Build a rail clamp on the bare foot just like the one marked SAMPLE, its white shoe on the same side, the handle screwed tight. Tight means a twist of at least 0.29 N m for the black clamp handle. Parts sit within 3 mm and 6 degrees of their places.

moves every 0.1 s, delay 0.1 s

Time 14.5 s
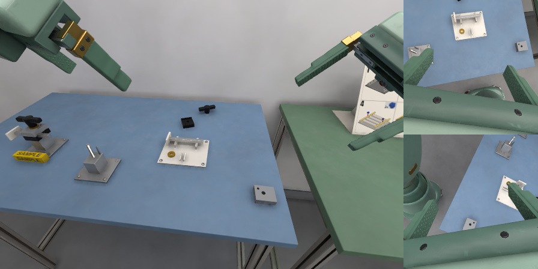C539 R544534307424565496462462584110e618552271 L461525318526581553588503453110e385518284

hold
R500496499e503492496 L500496499
R500488498e507478490 L500488498e500490497
R500480497501500500500e508466486 L500480497501500500500e500482496
R500475497e506462486 L500476497e501478495
R500476499e503465488 L500476499e500477495
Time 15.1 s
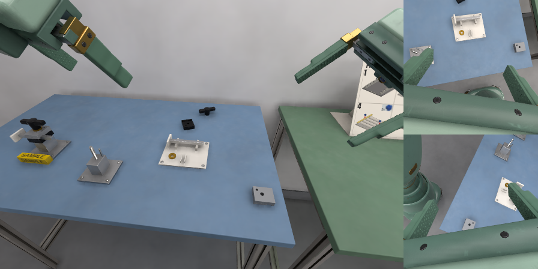C539 R544533309425566496462461584110e620546269 L462524320526581553588503453110e386518286

R500483501e502472491 L500483501e500482496
R500492502499500500500e502483494 L500491502499500500500e500490498
L500498502
R501500501 L500500501
hold
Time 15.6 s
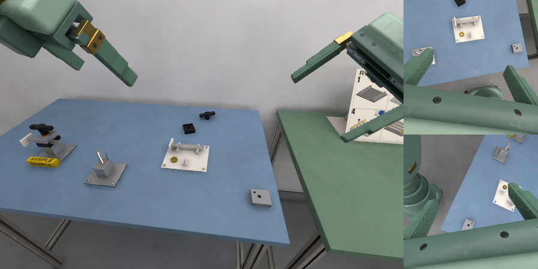C539 R544535312425565496462462584110e621544269 L462526323526581552588503453110e386518287

hold
hold
B501501502
B504503507
B508506513
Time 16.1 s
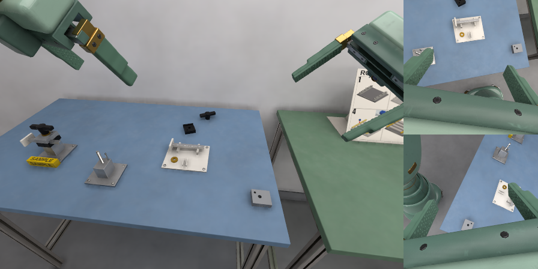C539 R544535312424565496462462584110e621544269 L462525323526581553588503453110e386518287

B511510518
B514513524
B517515530
B520517535
B522520538
